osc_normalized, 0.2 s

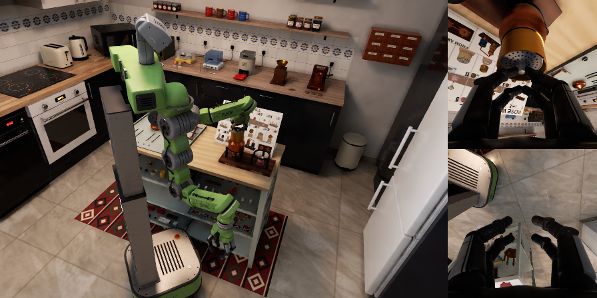R 150 -499 71, -9 -4 -100, 43 -90 0, 31, tips 18 -24 147, 18 23 146, -18 24 147, -18 -24 146. L 560 142 237, 10 51 -85, -98 20 0, 7, tips 19 10 146, 18 -13 146, -18 -5 145, -18 5 145. Base. Camera -207 -1132 1109, 39 72 -58, 90 -44 6

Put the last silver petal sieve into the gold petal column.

[0.000, 0.000, 0.000, 0.000, 0.000, 0.000, 0.51, 0.000, 0.000, 0.000, 0.000, 0.000, 0.000, 0.000, 0.000, 0.000, 0.000, 0.000, 0.000, 0.001, 0.000, -0.029, 0.000, 0.000, 0.000, 1.00, 0.000, 0.000, 0.000, 0.000, 0.000, 0.000, 0.000, 0.000, 0.000, 0.000, 0.000, 0.000, 0.000, 0.000, 0.000]
